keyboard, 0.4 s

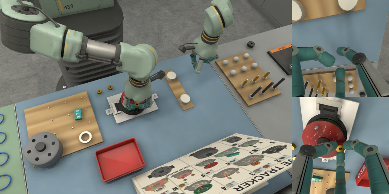R 22 658 359, 0 100 0, 7 0 -100, 13, tips 0 -15 145, 13 7 146, -11 7 145. L 258 641 534, 1 100 0, -69 1 72, 9, tips 0 0 147, 16 -10 108, -16 -10 109. Base. Camera 721, 7 86 51, 100 -8 0

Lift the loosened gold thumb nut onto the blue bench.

R> r3 q26 x13 middle -1 -1 1
